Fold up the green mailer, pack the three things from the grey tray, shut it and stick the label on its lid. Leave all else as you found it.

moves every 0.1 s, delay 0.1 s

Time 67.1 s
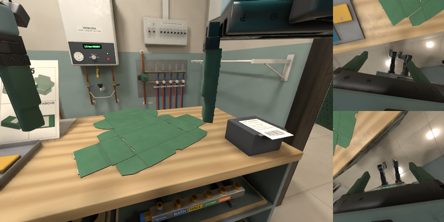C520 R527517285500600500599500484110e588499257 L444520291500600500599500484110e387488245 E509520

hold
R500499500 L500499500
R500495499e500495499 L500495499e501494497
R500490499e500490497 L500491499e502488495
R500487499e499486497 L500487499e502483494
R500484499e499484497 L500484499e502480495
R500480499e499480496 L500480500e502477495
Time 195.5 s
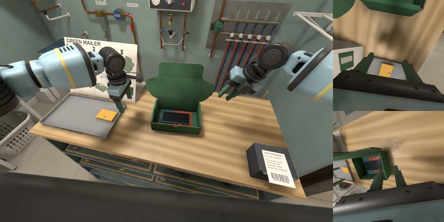C549 R558598355465592520592538489029e620551280 L442615360500600500477500403080e394550303 E506549

L434513506500505501500e470505480
L440518508500505501500e478506484
L464516504
L488504502500501500500
hold
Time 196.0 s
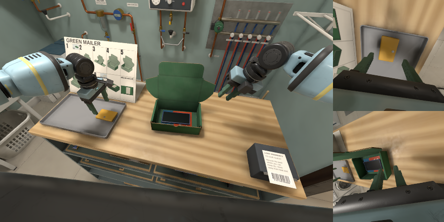C549 R558598355465592520592538489029e620551280 L422621362500600500471500404080e384552296 E506549

hold
L503519499500498500500
L505537498500497500500
L503537499
L501525501
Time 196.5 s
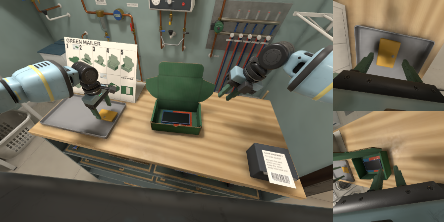C549 R558598355465592520592538489029e620551279 L423634361500600500474500404080e386557297 E506549

L500517501
L500513500
L500508501
hold
hold
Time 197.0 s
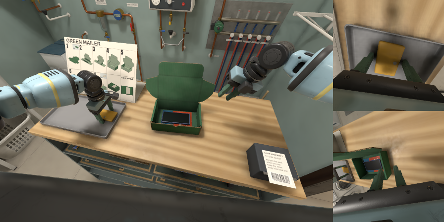C549 R558598355465592520592538489029e620551280 L423639362500600500474500404080e388560297 E506549

L500500500501500500460
L500500500500500500460
L500500499500500500460
L500500500500500500460
L499498500500500500490
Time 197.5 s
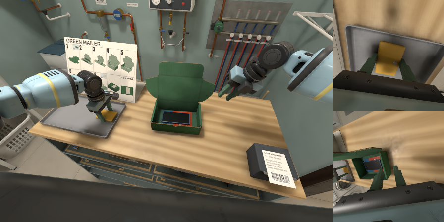C549 R558598355465592520592538489029e620551280 L423638362500600500474500404061e388560297 E506549

L500490500500500500490
L501479501500500500490e497487500
L506466501
L511460500
L509472500
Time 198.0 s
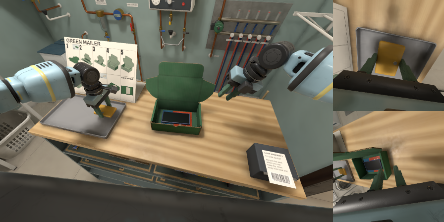C549 R558598355465592520592538489029e620551280 L426623362500600501474501404061e386554297 E506549

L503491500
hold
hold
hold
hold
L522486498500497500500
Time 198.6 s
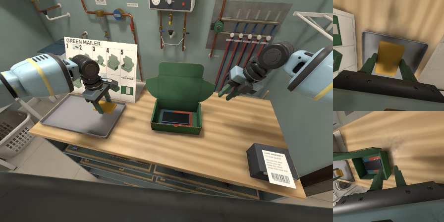C549 R558598355465592520592538489029e620551280 L426623362500600500474500404061e386553298 E506549

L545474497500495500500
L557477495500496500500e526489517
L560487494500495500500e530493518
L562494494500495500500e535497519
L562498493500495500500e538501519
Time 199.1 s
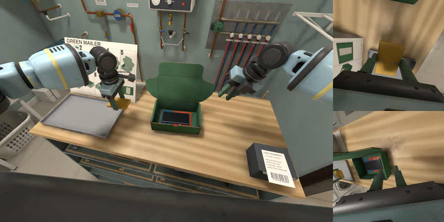C549 R558599355465592520592538489029e619551280 L452614360500600500482500402061e400550307 E506549

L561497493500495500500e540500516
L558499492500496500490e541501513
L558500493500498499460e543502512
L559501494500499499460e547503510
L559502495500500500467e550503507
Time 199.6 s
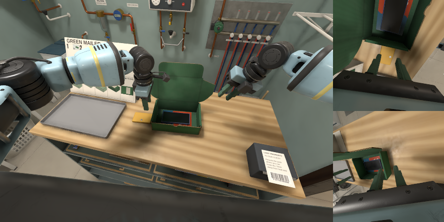C549 R558599355465592519592538489029e620551280 L488614356500600500489500401019e424551314 E506549

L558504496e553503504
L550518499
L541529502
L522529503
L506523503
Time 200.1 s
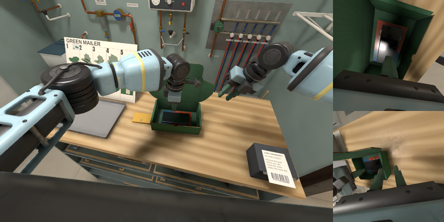C549 R558598355465592520592538489029e620551280 L511622355499600500488499401000e449557313 E506549

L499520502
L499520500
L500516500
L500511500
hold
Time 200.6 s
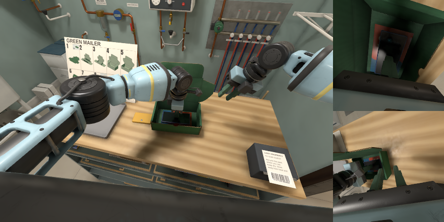C549 R558598355465592520592538489029e620551280 L512633356500600500488500401000e450562312 E506549

L499501500500500500540
L499500500500500500540
L500500500500500500540
L500500500500500500540
L500500500500500500540
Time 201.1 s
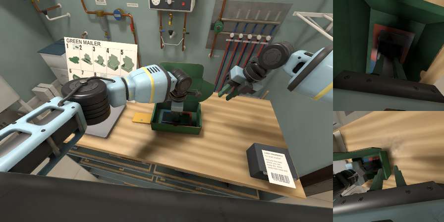C549 R558598355465592520592538489029e620551280 L512633356500600500488500401046e450562312 E506549

hold
hold
hold
L500498500
L500487500
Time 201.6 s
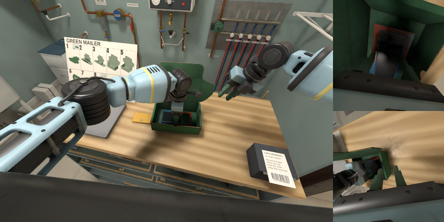C549 R558598355465592520592538489029e620551280 L512633356500600500488500401072e450562312 E506549

R497497501 L500474500e494483503
R481484505501500501500 L495461500500500499500e487476505
R464470510501501502471 L487455500500499497488e475476505
R457464511503502504500 L470463502499497491500e451485504
R456463511504502506500 L454476503497496485500e430496499
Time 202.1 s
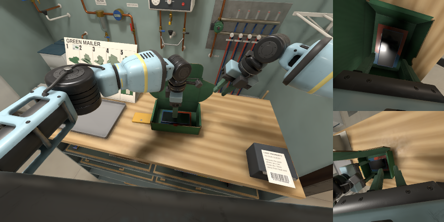C549 R548590358463590521591540489018e613547286 L508615356504600501489501401062e437552315 E506549

R457466512505502506500 L447485504496495482500e425505492
R456465515506503506500 L447485505497495481500e428507485
R456473520505503507500 L447486505497495481500e436509480
R456479525505502507500 L449484509497495481500e446509478
R455484528506502507500 L462480523497495481500e470506486
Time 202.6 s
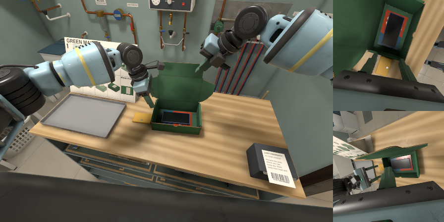C549 R522571368453582532584553489000e598542295 L477605360540592498499498400060e401556306 E506549

R456489529506503507500 L477478536497495482500
R462493530504502505500 L493481542497496484500
R469496531503501504500 L503485543497496485500
R477507529503501503500 L509494533498497489500
R488528523e476512505 L513508514500498495500
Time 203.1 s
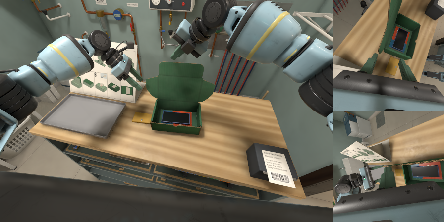C549 R502569384447575539579561490000e576542302 L472596380565576497505491401060e409558309 E506549

R497535515501501500500e488515502 L517518501
R502521506 L519521498
R501504501 L517516499500500500460
L508509499500500500460
L502503499500500500460
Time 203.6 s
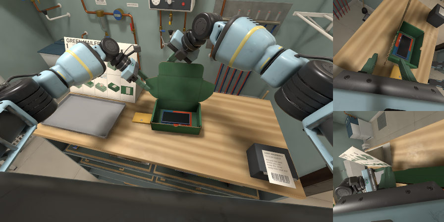C549 R501578388447575540579561490000e573546302 L480604379566575497506492401037e413562310 E506549

L499500500500500500463
hold
hold
hold
hold
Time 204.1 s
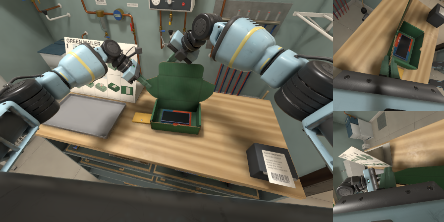C549 R501578388447575540579561490000e573546302 L480604379566575497505491401002e414562310 E506549

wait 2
R500499494
R498496480
R497496471
R496499471
R495505474
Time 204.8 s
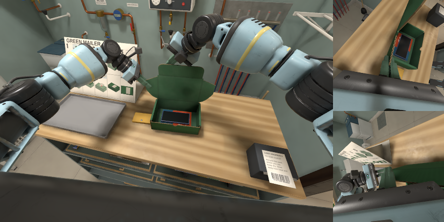C549 R500577378447575540579561490000e582546300 L480604379566575497504493400003e413562310 E506549

R496510477e515501496
R497517480500500500500
R499524485501502500500
R501530491503504500500
R503531497506505501500
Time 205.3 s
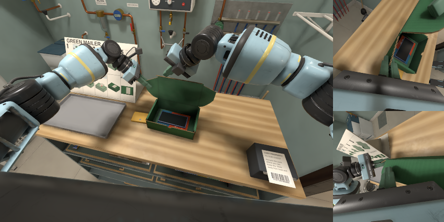C549 R498585369447572545577563491000e589549299 L481604379566575497504493400003e414562310 E506549

R503530501508507502500
R502525506509508504500
R501523508509508505500
R501522510507508505500e500522496
R502518512506507504500
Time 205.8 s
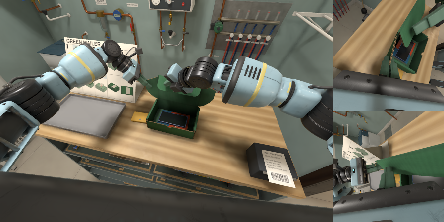C549 R499595371449559562571570492000e592561296 L480604380566575498505492400002e414562310 E506549

R502513513505505504500
R508506503503504503500
R519490484
R531479472498499499500
R537478470492494498500e542469484
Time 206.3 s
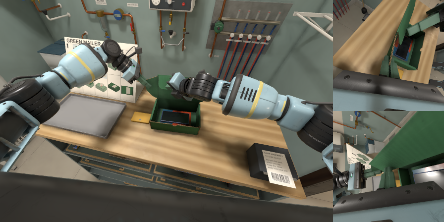C549 R506594367449553568567574492000e601564291 L480604380566575497506491401002e414562310 E506549

R541483472488490498540e541461481
R543486474487488498540
R546490479487488497540
R549495487486487497540
R551499495486487498528
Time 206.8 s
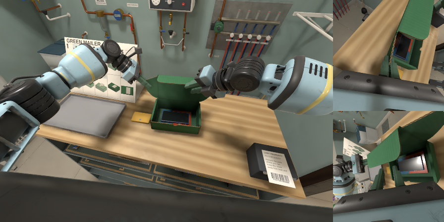C549 R530588355441569542573568490046e620549280 L480604380566575497506492401002e414562310 E506549

R553502500487488498500
R547505504495483496500
R530507509510474494500
R518509513521468492500
R514511514525467491500
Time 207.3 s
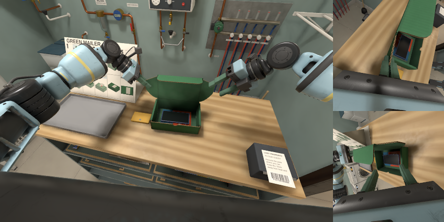C549 R549590357437574522577561516060e621554278 L480604380566575497506492401002e414562310 E506549

R513511515526467491500e492508507
R511510516527466491500e489506510
R508509517527466491500e486506512
R506508518526466491500
R504506514521472493500
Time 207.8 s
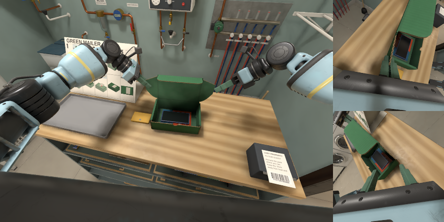C549 R555595365436575518551524582060e614558283 L480604380566575497506492401002e414562310 E506549

R502503507511486496500
hold
hold
hold
hold
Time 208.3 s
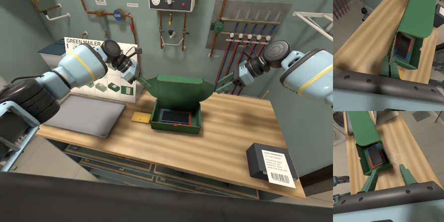C549 R556596368437575517536509593060e613559285 L480604380566575497506492401002e414562310 E506549

hold
R500499499
R500498499
hold
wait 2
L500500500500500500522
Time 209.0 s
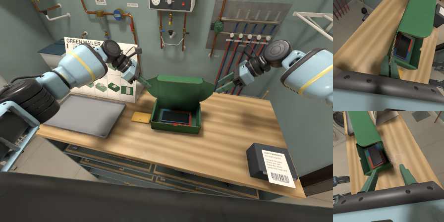C549 R556596368437575517536509593060e613558285 L480604380566575497506492401002e414562310 E506549

hold
hold
hold
L495495500
L482481499
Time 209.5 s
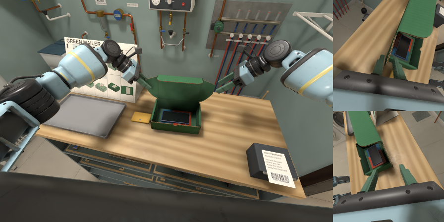C549 R556596368437575517536509593060e613558285 L479604380566575497505492401024e413562310 E506549

R500500500 L472477493501500503500e474485494
L470492482501503509500e469487490
L474511474502506515540
L478521471503508521540
L486522474504509524540
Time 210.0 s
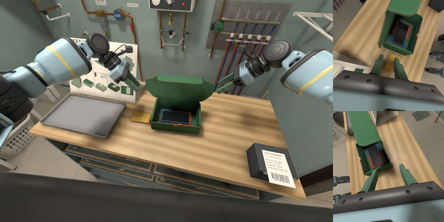C549 R556596368437575517536509593060e613558285 L464604368544590496498497400051e399556305 E506549

L498527477505509526536
L508532480505509527500
L512533482504509527500e527496512
L510528486503508522500e526497511
L505515493502505512500
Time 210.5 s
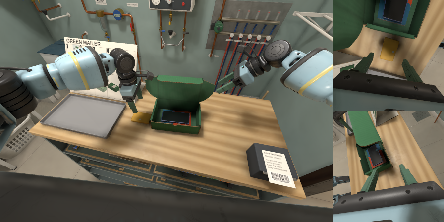C549 R556596368437575517536509593060e613558285 L468618359503600500484500401080e408554309 E506549

hold
hold
hold
hold
L500524501
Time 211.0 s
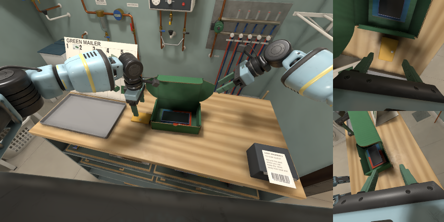C549 R556596368437575517536509593060e613558284 L468619358500600500482500402080e409554310 E506549

L499545502500501500500
L499543501
L500525501
L500517500
L500516500
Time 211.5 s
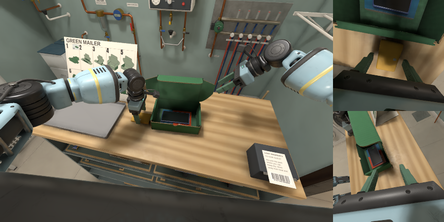C549 R556596368437575517536509593060e613558285 L468638359500600500481500402080e412563309 E506549

L499510500
L499505500
hold
hold
L500501500500500500460
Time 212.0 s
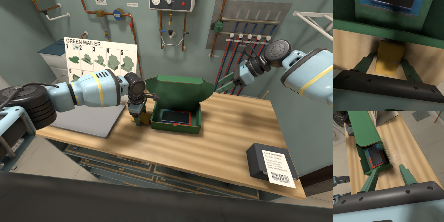C549 R556596368437575517536509593060e613558285 L467640359500600500481500402080e412565309 E506549

L500501500500500500460
L500501500500500500460
L500501500500500500460
L500499500500500500490
L500490500500500500490e498492501
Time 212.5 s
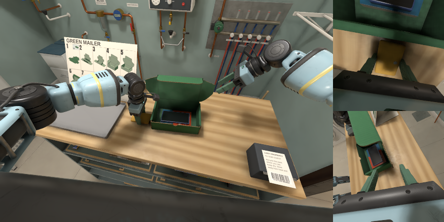C549 R556596368437575517536509593060e613558285 L467640359500600500481500402061e412565309 E506549

L501478501500500500490e497486502
L501467501e495482501
L500464500
L500475500
L500492500
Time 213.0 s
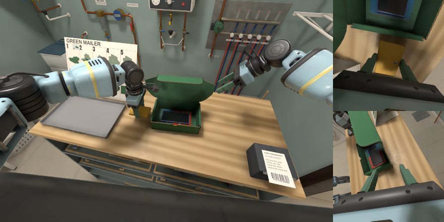C549 R556596368437575517536509593060e613558285 L468625360500600500481500402061e410557310 E506549

hold
hold
L501482495510498498500
L505467489519495496500
L517471484522496496500
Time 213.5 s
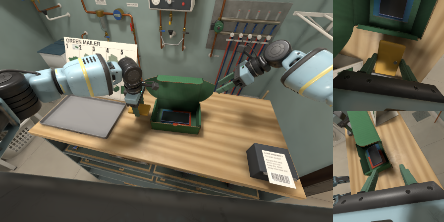C549 R556596368437575517536509593060e613558284 L469618357502599515485515402061e403554307 E506549

L531487483521499497500
L544496486517500498500e517500508
L552499488511500498500e533502513
L554502490505500499500e543504514
L552505493e547506511
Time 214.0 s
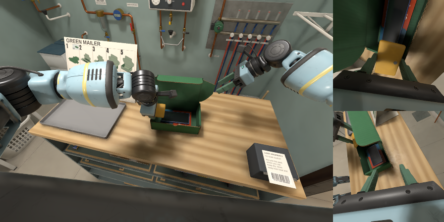C549 R556596368437575517536509593060e613558285 L495615349506591540487541410061e414554311 E506549

L544511499496500500500e544508508
L535516505492500501500
L526524508488500501500
L517525509486501501500
L509525507486501502500
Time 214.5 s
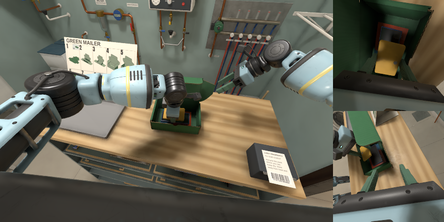C549 R556596368437575517536509593060e613558285 L510626353503598521486522403061e436560314 E506549

L504520506489500502500
L501516504492500501500
L499512503495500500500
hold
L500502501500500500514
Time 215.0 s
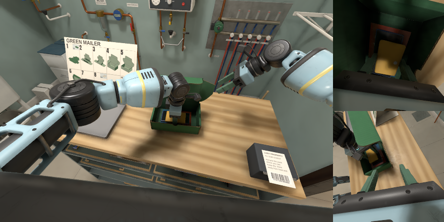C549 R556596368437575517536509593060e613558285 L511632354502599510486511402061e443564313 E506549

L500501500500500500513
hold
hold
hold
hold
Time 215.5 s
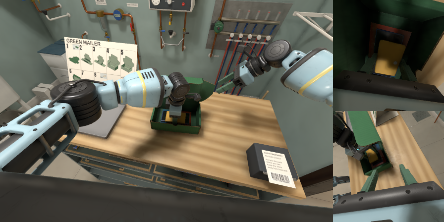C549 R556596368437575517536509593060e613558285 L511633354502599510486510402068e443565313 E506549

hold
hold
L500498500501500500500
L500490498505500500500
L499480496510500499500
L496470494515500498500e475480504
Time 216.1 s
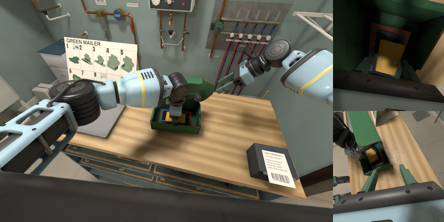C549 R556596368437575517536509593060e613558285 L511628353503598518486518403074e439562313 E506549

L490465492518500497500
L475464491515500497500
L459469493509500497500
L451474502500499493500
L449479511492500488486e438492483
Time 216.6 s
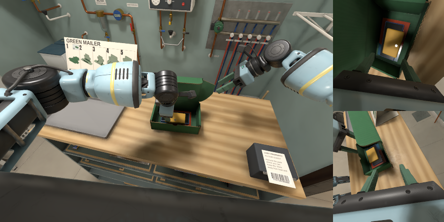C549 R556596368437575517536509593060e613558285 L495611350510592538489539408074e415553312 E506549

L450481518486500482500
L456480522482500477500
L467481530482500477500
L478481538484500478500
L487485538486500481500
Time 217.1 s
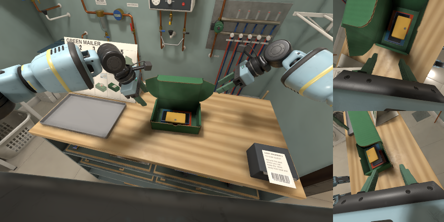C549 R556595368437575517536509593060e613558285 L475601362542590513499515401060e396555303 E506549

L494490532488500485500
L499494527490500487500
L499495526491500488500
L499496518494500491500
hold
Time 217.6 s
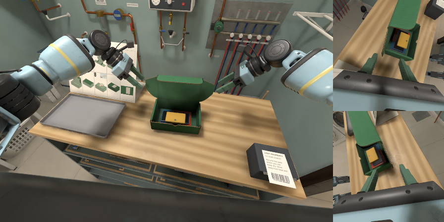C549 R556596368437576517536509593060e613558284 L472596378565576495500494400060e409558309 E506549

hold
hold
L499501501
hold
R498503501501500500500 L503502500499499500500
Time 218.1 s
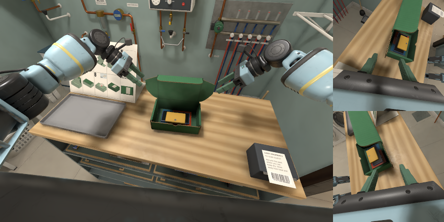C549 R556596368437575517536509593060e613558284 L472596379566575495500494400060e409558309 E506549

R492510502501499500500 L510508498499497500500
R487516504501498500500 L516515497500496501500
R485519505502498500500 L517520499500495501500e501507499
R486516504502499500460 L515518501500495500460e503505499
R492509502501500500460 L508509500500497500460
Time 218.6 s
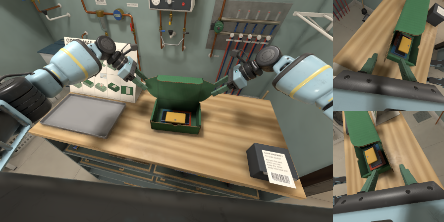C549 R550604369436575517533507594055e609562286 L479604379566575499507493401060e410561309 E506549

R498502501500500500460 L503502499500499500460
R501501499500500500460 L499501500500500500460
R500500500500500500500 L499501500500500500468
hold
L500500500
